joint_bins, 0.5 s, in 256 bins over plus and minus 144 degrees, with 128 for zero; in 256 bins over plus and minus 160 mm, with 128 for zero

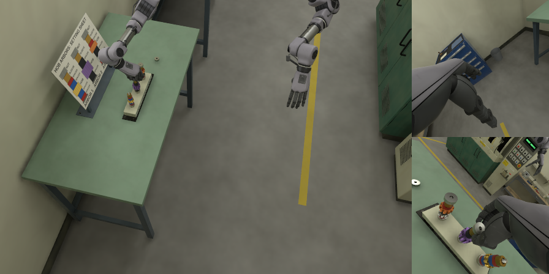R joints 14 28 74 61 -104 -111, 398 -394 164, 1 0 -100, -30 95 -1, 28, tips 15 25 125, 22 68 125, 5 67 126, -11 40 66, -27 38 59. L joints -24 55 122 30 -54 33, 408 432 305, 0 0 -100, -100 0 0, 96, tips 15 12 123, 26 -105 124, 5 -106 125, -16 -106 122, -40 -102 103. Torso joints 738. Base. Camera 1511 223 1677, -49 -9 -87, -23 97 3

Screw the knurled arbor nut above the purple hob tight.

126 129 130 131 131 133 23 129 137 125 128 125 127 128 125 126 128 128 126 128 128 126 128 128 128 128 128 128 255 128 128 128 128 128 128 128 128 128 128 128 128 128 128 128 128 128 128 128
